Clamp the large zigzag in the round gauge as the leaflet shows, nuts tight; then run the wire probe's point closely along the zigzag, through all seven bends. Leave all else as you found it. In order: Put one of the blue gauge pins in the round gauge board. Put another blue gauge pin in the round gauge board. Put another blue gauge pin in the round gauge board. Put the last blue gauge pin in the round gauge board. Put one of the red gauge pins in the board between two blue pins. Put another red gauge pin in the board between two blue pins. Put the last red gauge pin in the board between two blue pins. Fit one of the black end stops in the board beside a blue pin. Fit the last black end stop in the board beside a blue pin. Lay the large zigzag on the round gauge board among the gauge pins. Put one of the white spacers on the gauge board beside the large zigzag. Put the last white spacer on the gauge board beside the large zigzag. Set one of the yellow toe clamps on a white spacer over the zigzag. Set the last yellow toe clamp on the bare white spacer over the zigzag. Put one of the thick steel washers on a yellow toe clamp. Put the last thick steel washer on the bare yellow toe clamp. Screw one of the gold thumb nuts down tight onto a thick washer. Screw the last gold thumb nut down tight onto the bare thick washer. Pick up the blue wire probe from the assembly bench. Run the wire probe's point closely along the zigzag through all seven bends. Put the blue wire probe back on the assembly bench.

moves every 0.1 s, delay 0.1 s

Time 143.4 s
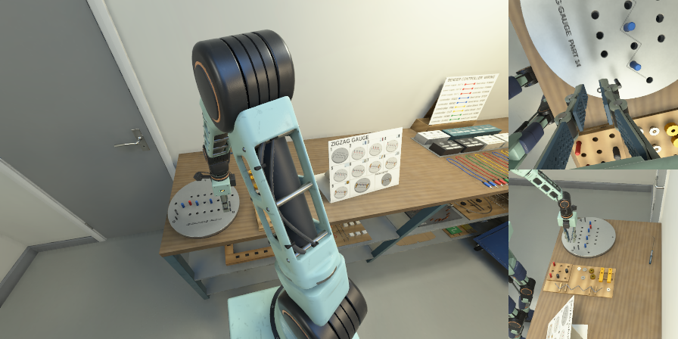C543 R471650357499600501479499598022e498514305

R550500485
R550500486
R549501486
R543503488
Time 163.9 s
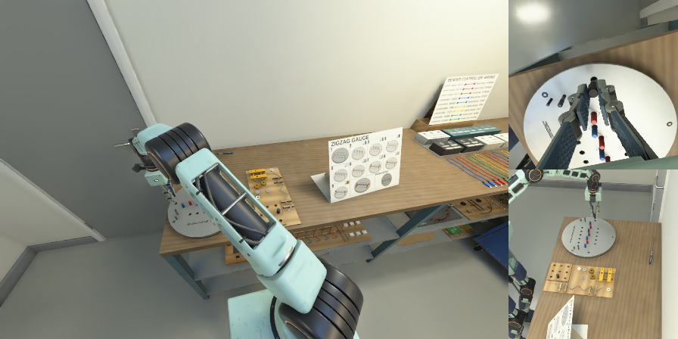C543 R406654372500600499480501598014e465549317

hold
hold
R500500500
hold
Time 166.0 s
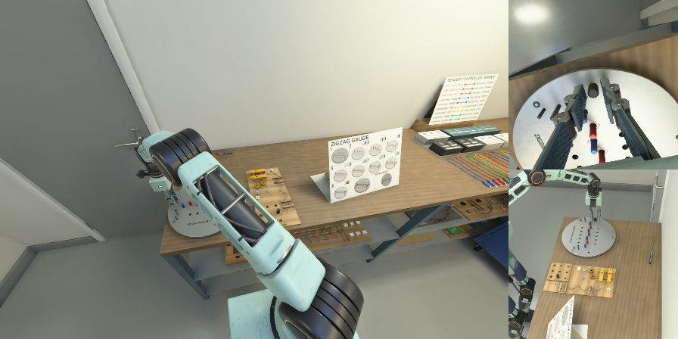C543 R406661372499600500480500598025e464553319

R508474499
R517474498
R531482497
R544492496
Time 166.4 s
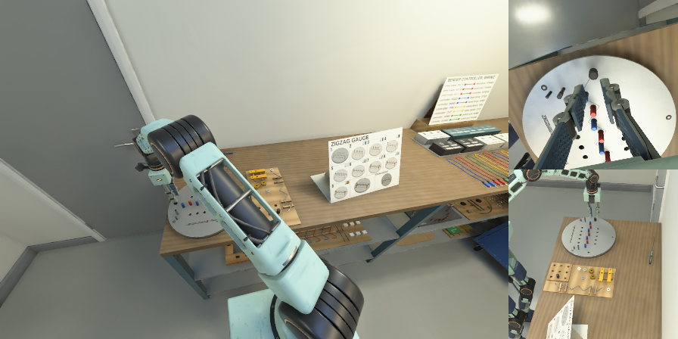C543 R411650371499600500480500598025e468545317

R551498495
R552500495
R553500494
R552500494
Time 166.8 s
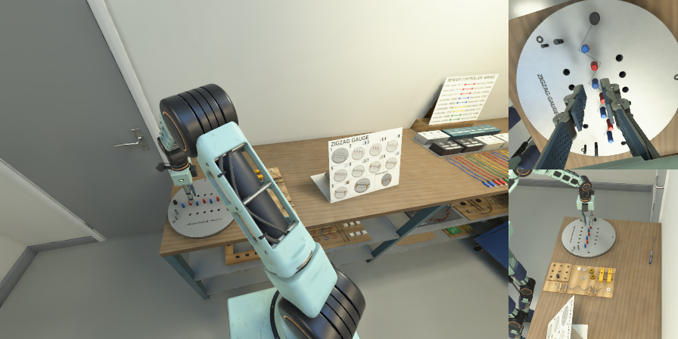C543 R433650369499600500480499598025e479531315

R553500495
R553500495
R552500495
R553500494
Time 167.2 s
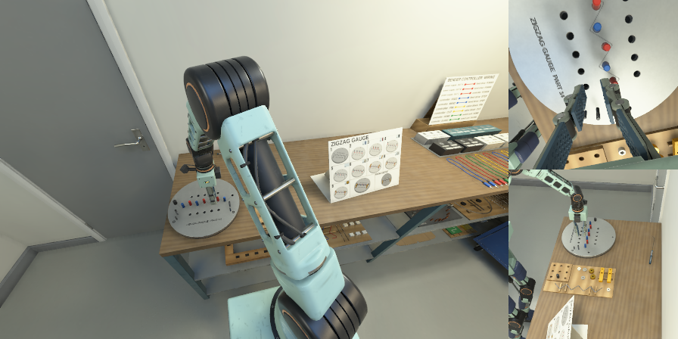C543 R456650367499600500479499598025e490521312

R553500494
R552500495
R552500495e527490498
R552500495
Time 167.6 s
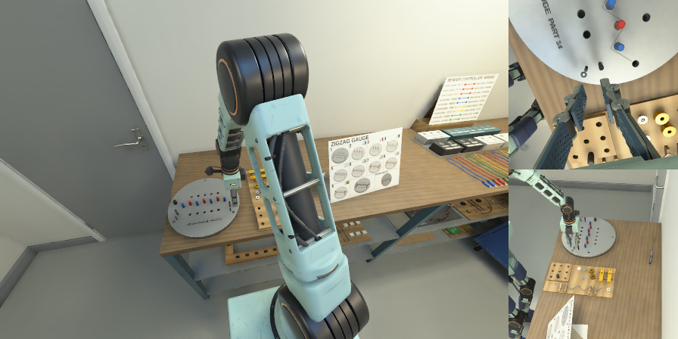C543 R480650365499600501479499598025e502515311

R553500494
R552500495
R552500495
R552500495
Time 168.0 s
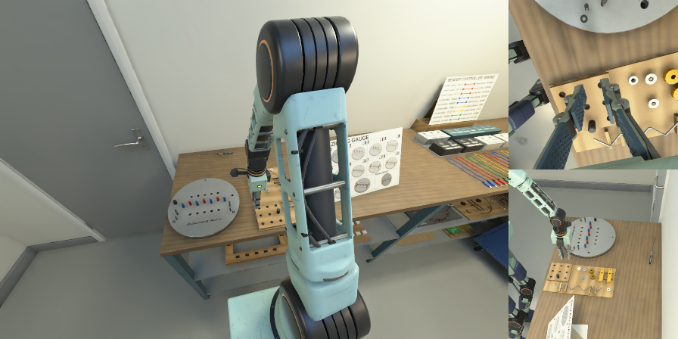C543 R503650364499600501479499598025e513512310

R549502494
R543505495
R529509498
R514511499
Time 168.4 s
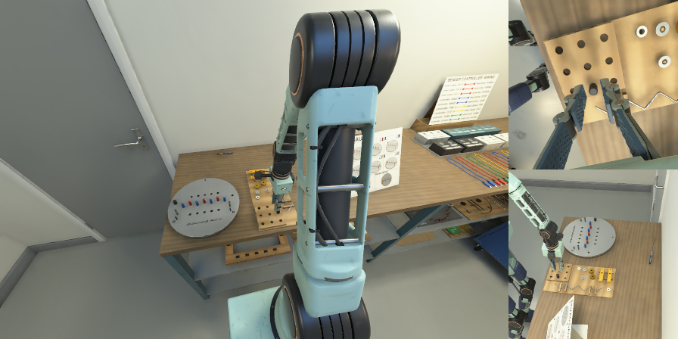C543 R523651362499600501479499598025e522510309

R505508499
hold
hold
hold
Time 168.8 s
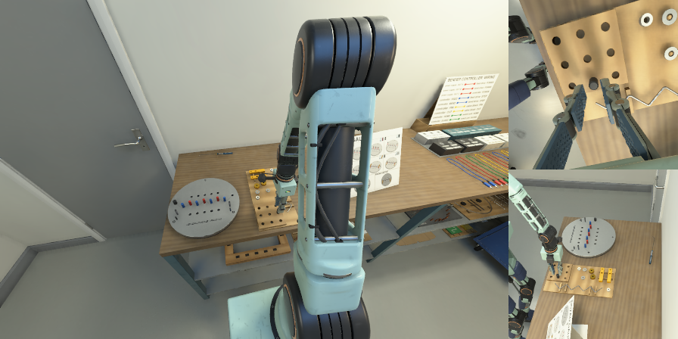C543 R526654362500600501479499598025e524511312

R499507501
R499514501
R500516500
R500513500
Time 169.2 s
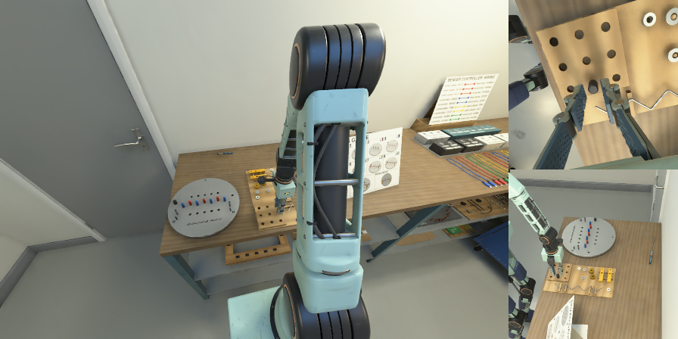C543 R525658362500600500479500598025e523513314

R500508499
hold
hold
R500500500500500500474
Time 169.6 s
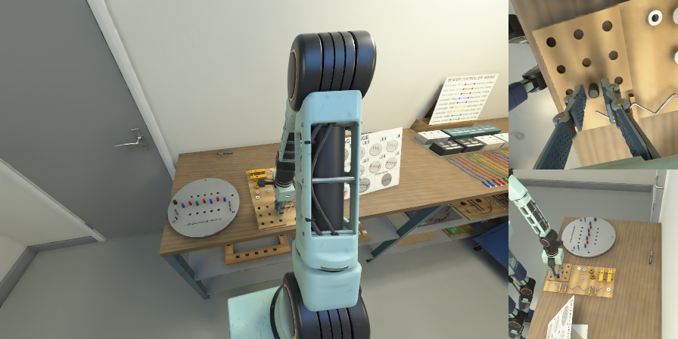C543 R525661362500600500479499598025e523515317

hold
hold
hold
hold
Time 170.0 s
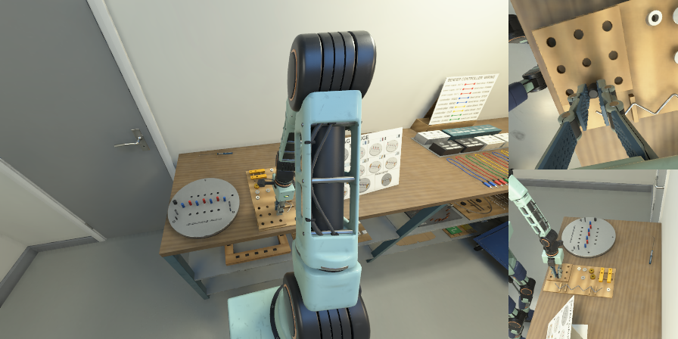C543 R525661362500600500479500598015e523515317

hold
R501498500
R500492500
R500484500
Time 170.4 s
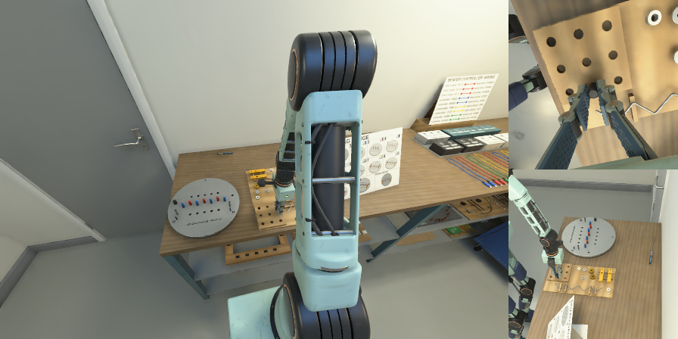C543 R525660361500600500479500598014e523515317

R497473501
R492467504
R481472509
R470482514
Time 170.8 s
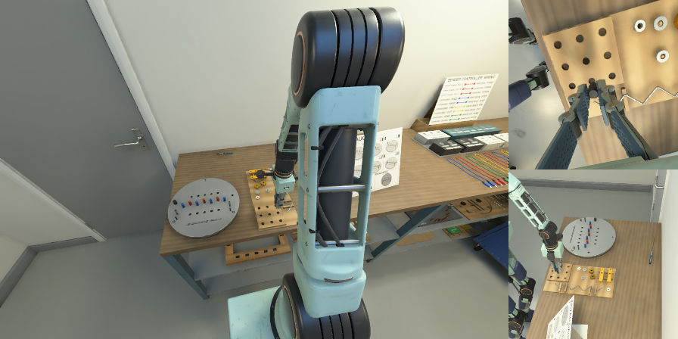C543 R523648363500600501479499598014e523510309

R460491519
R454497521
R453500522
R452501522
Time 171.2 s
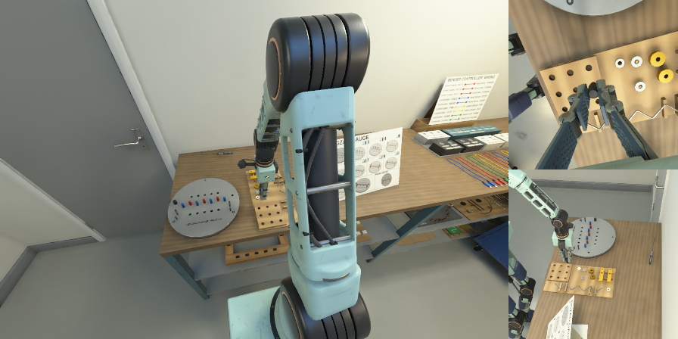C543 R505644371500600500479500598014e516511309

R452501521e483512514
R453500521
R454502522
R458507520
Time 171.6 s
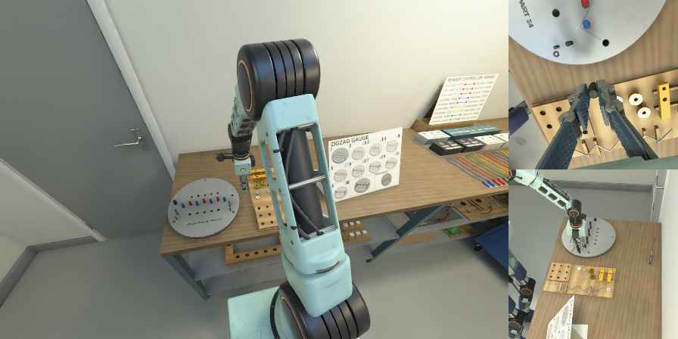C543 R483644380500600500479500598014e507517316

R468517514
R480526509
R491525505
R498518502
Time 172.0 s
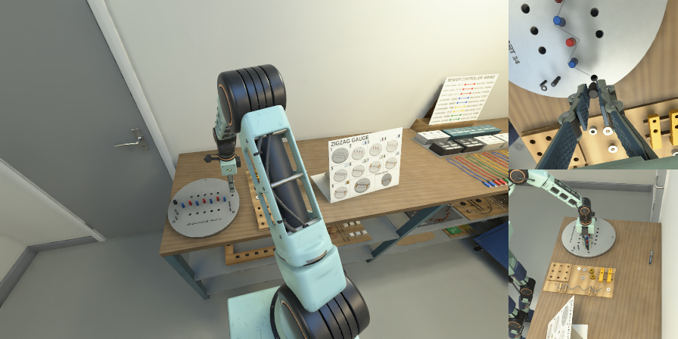C543 R471653385500600499480501598014e498526323

R500509500
hold
hold
hold
hold
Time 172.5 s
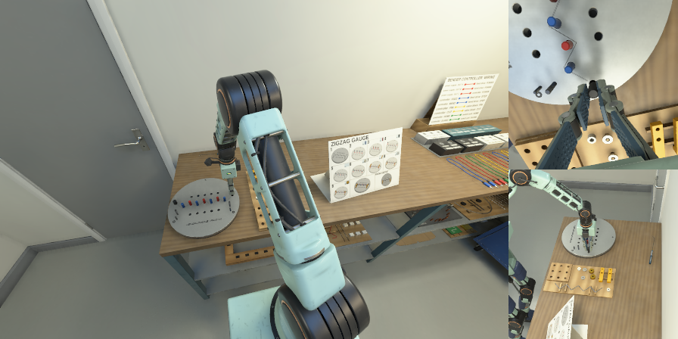C543 R471656385499600500480500598014e497528325

R500501500
R500502500
R500503500
R500504500
R500505500
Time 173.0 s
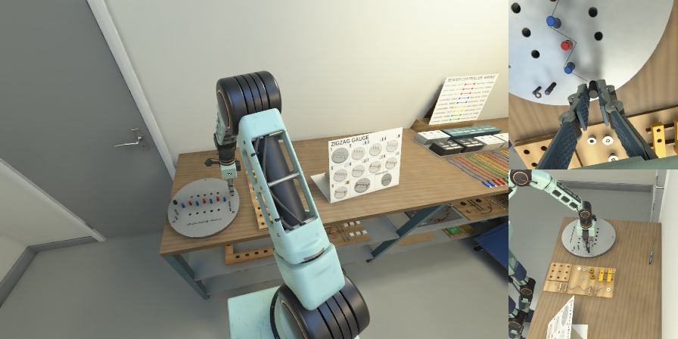C543 R471657385499600500480500598014e497529325

R499505500
R500505500
R500505500
R500505500
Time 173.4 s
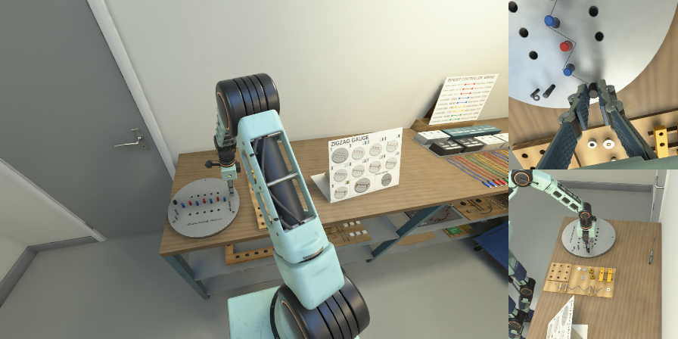C543 R471660385499600500480500598014e496530326

R500505500500500500511
hold
R500501500
hold
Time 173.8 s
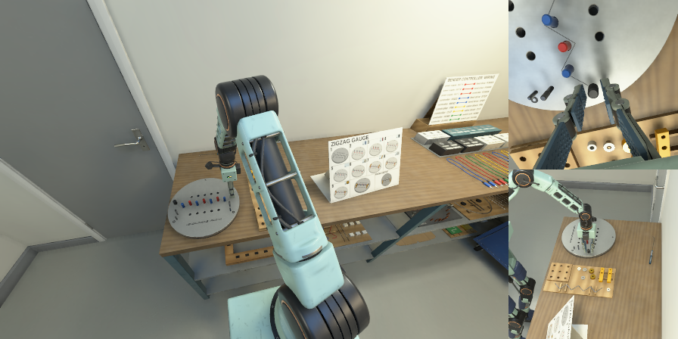C543 R471661385499600500480500598025e496531327

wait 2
R501491500
R503483500
R508480500
R513482501500500500533
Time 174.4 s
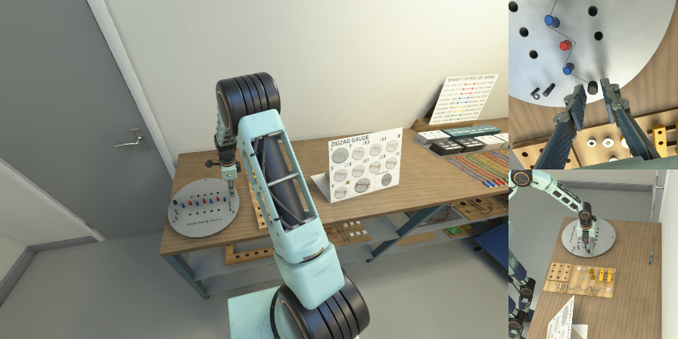C543 R471658385499600500479500598025e497529325

R514489501500496500500
R514495501500492500500
R521499502500489500500
R532499502500487500500
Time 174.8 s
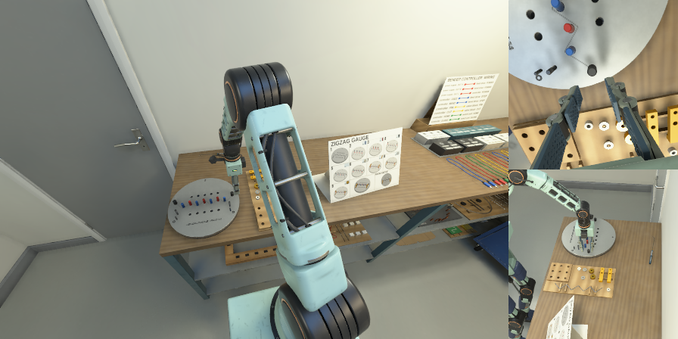C543 R477652386499600501474499596046e501525323

R541499502500485500500
R547500503500483500500
R550500503499483500500
R551500503499483500500
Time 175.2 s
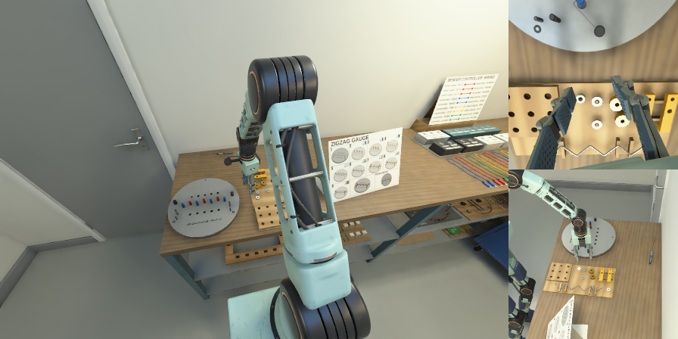C543 R494652387499600501452499588058e512522324

R551500503500482500500
R549500502500482499500
R546500503500484499500e529500501
R538500503500486500500
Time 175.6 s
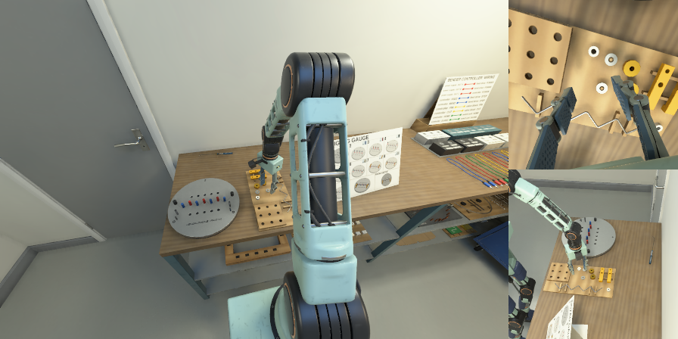C543 R517652389499600501430499572058e524521325

R528501502500488500500
R518502501500490500500
R514505501500493499500
R515509501500497499500
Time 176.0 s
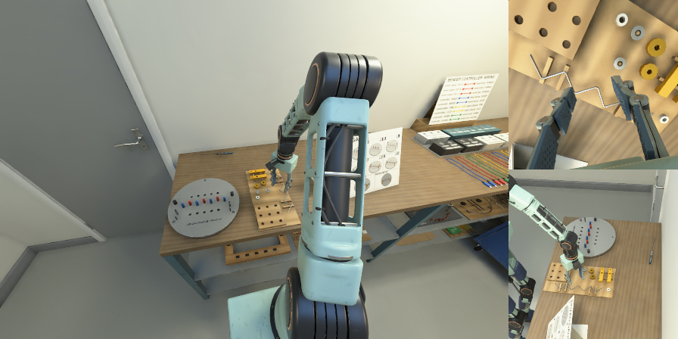C543 R530652390499600501418499557058e534522326

R511513501
R506514500500500500500
R502509500
hold
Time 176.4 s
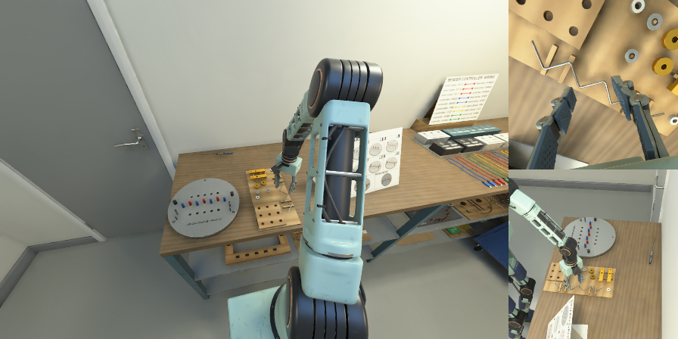C543 R534657390499600501416499555058e536525328

hold
hold
R500504500
R500508499
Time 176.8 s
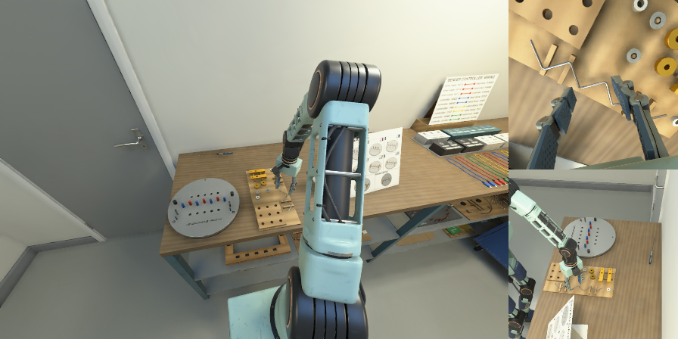C543 R535659391500600501417499555058e536525329

R500510499
R500509500
R500505500
R500502500500500500476
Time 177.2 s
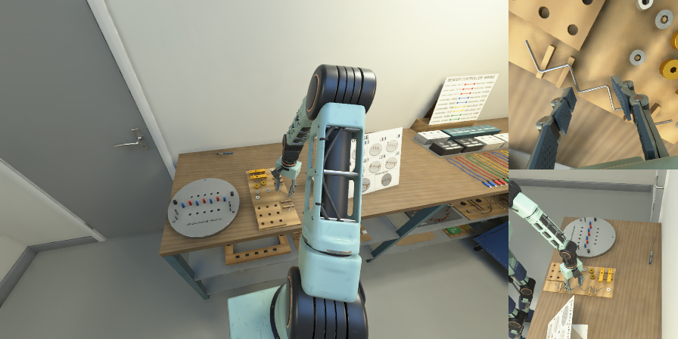C543 R535662390500600501417499555058e536527331

hold
hold
hold
hold
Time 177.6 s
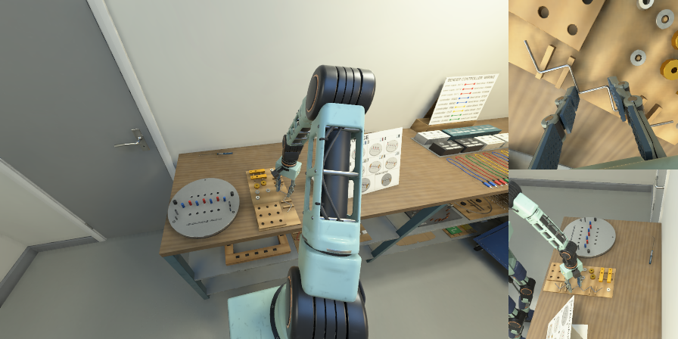C543 R535662390500600501417499555048e536527331

hold
R500499500
R500492500
R499483500
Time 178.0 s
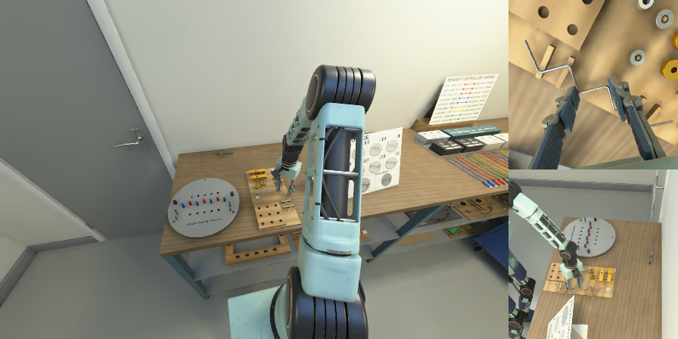C543 R535662390500600501417499555047e536527331

R495474499
R490470498
R486478498500502500500
R485488498500505500500
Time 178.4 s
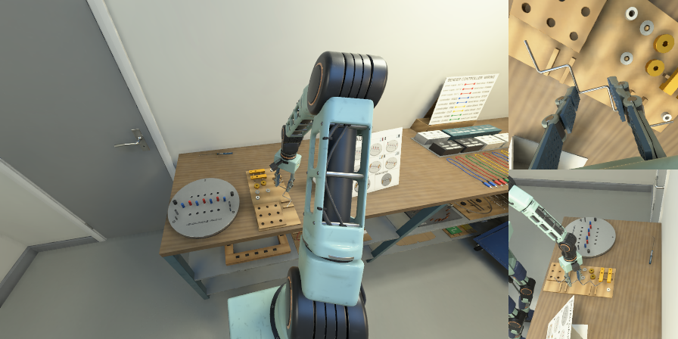C543 R532651390500600501417499555047e535522326

R485495498499509500500
R482497497499513500500
R473499496500517500500
R463500494501518500500
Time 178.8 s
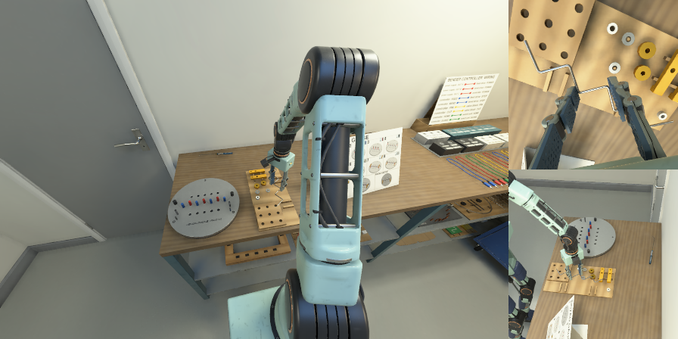C543 R524648388500600500427500568047e530520323

R455500492501520500500
R451500492500522500500
R450500492500523500500
R449500492500523501500
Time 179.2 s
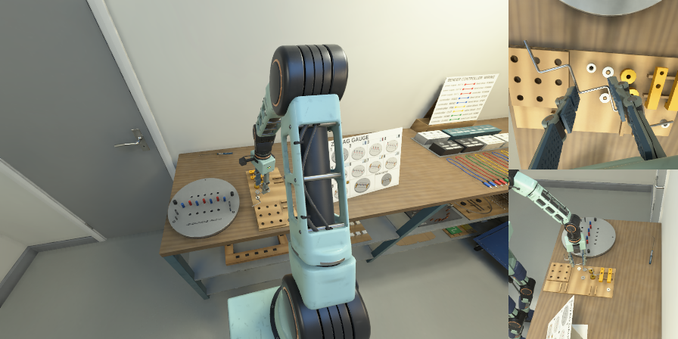C543 R504649385500600501452499588047e518519321

R450500492500523501500e475502496
R450500492500523500500e474504496
R450500491500522501500
R449500492500522501500
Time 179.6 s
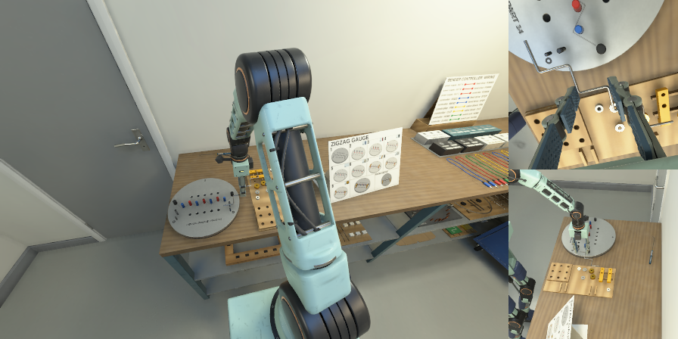C543 R481649380500600500485500599047e506520319

R450500492500523500500
R450500492500523500500
R450500492501523501500
R452500492501522500500
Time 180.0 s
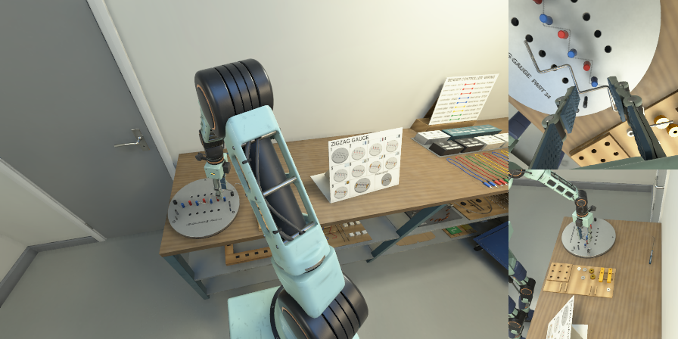C543 R459649376499600500521500598047e492523316

R457500493500519500500
R464500494500517501500
R477500497500514501500
R486501498500511501500
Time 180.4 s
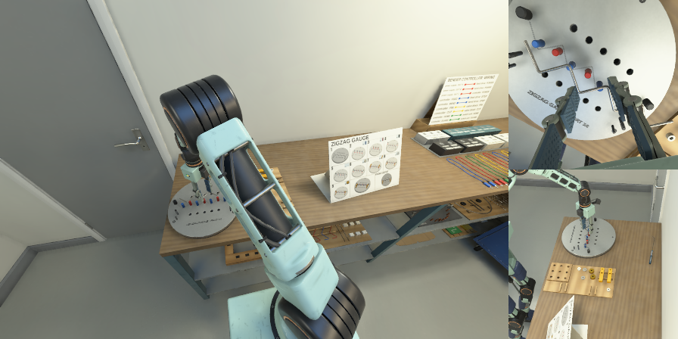C543 R442649373499600500547500588047e481528313

R488506498500507500500
R487510498
R490513499
R495514499
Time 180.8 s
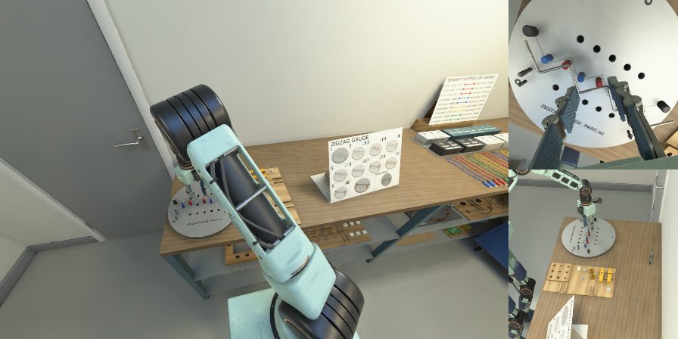C543 R436652372500600500555500584047e477531312

R498508500
hold
R500500500
R500500499500501500500
hold
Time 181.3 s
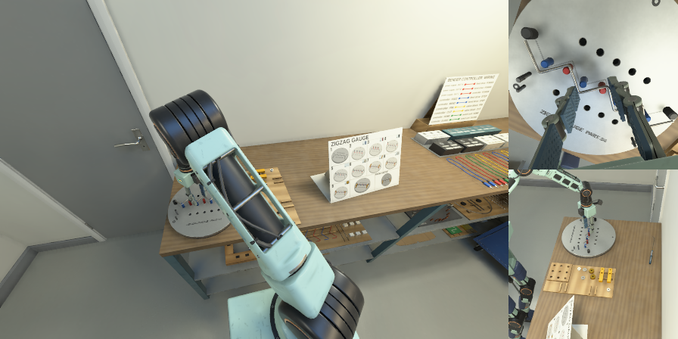C543 R435655372499600500555501584047e475533313

hold
hold
R500502501
R500504501
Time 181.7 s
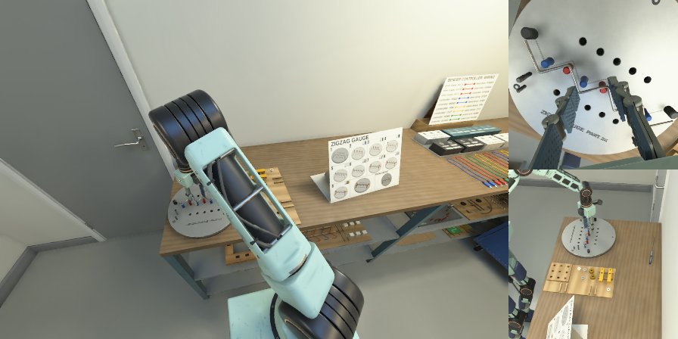C543 R435655372499600500555501583047e475533313

R500505500
R500505500
R501505500
R500505500
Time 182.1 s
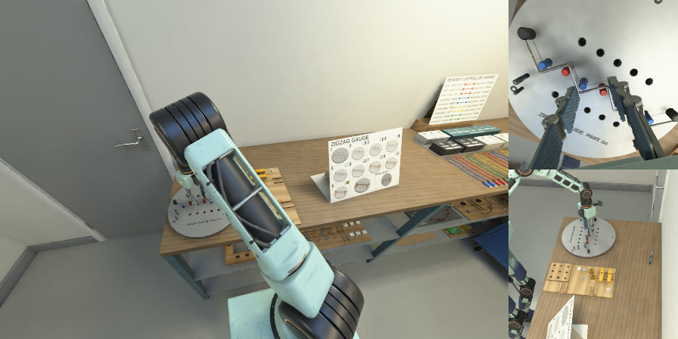C543 R435657372499600500555501583047e474534314

R500505500
R500504500
R500504500
R500505500
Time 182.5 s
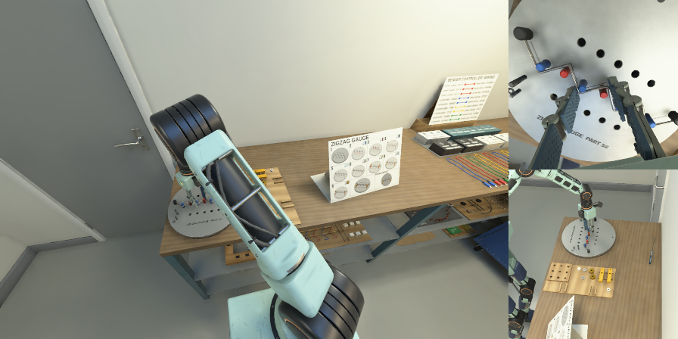C543 R435659372499600500555501583047e474535314

R500505500
R500504500
R500504500
R500505500500500500510
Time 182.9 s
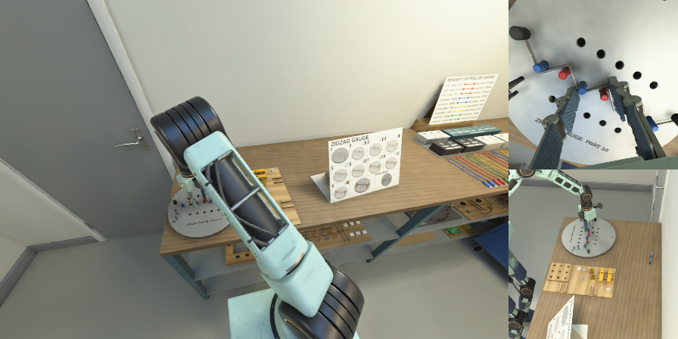C543 R435661372499600500555501583047e473536315

hold
hold
hold
hold
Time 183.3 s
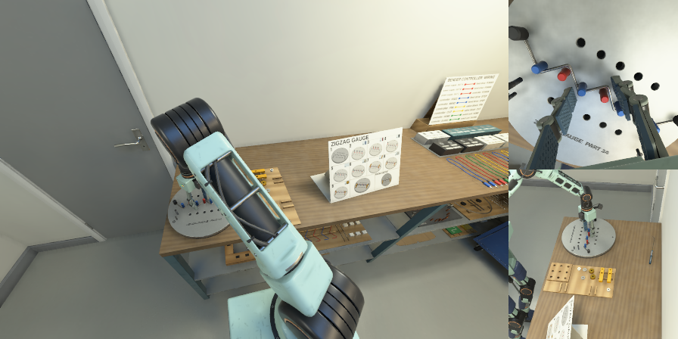C543 R435662372499600500555501583057e473537315

hold
R500491500
R501482500
R506475501
R510474501500499500500
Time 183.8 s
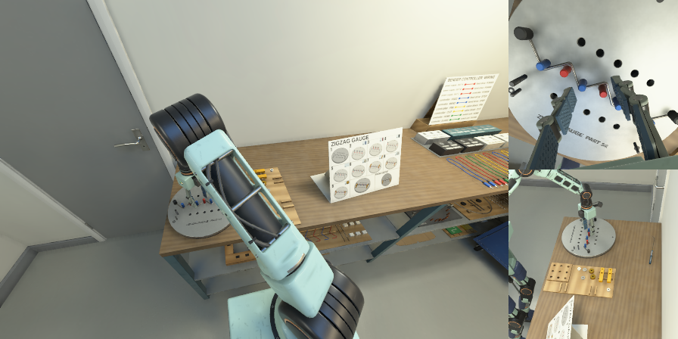C543 R436657372499600500555501583057e474535314

R511481502500494500500
R512492501499489500469
R517497502499482500500e517493507
R525498504500475500500
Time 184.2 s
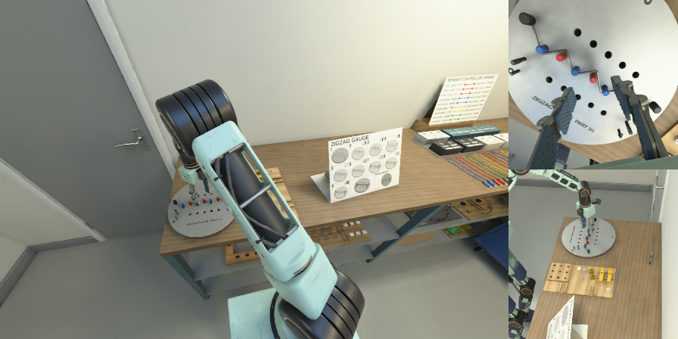C543 R441650373499600500544501590057e479529313

R537499506500469500500
R545500507500464500500
R550500507500461500500
R550500507500461500500
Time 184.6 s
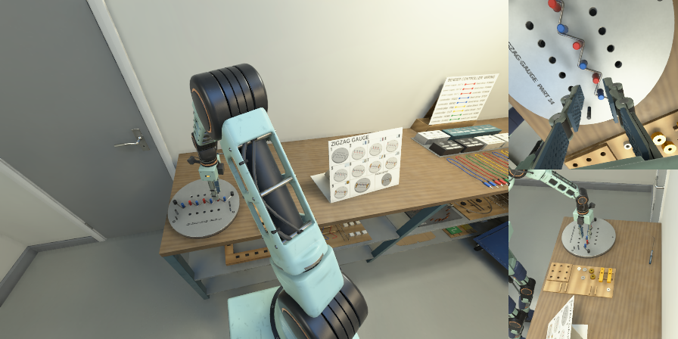C543 R458650376499600500496500600027e490525316

R550500507500460499500
R550500507499460499500
R550500508499461500500
R549501507500462500500
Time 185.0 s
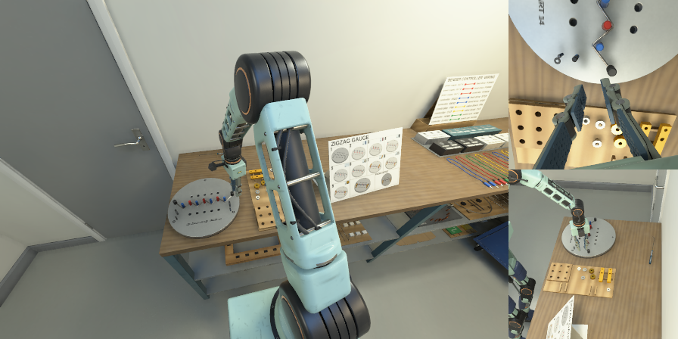C543 R481650380499600500439499579026e506520320

R540500506500467500500
R531500504500472499500
R521502503500477499500
R513504502500483500500
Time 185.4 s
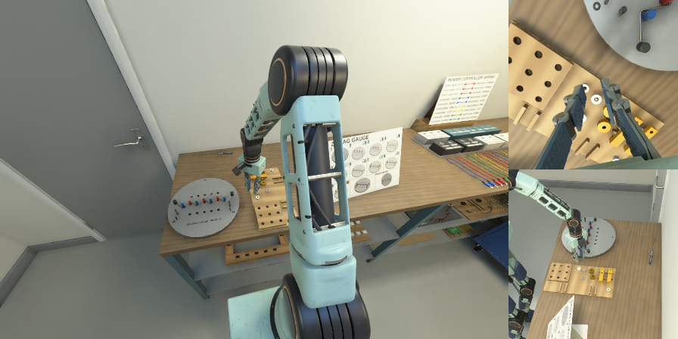C543 R497650382499600501409499542026e518519322

R512512502500491500500
R513520502
R509521501
R503517500e502509510
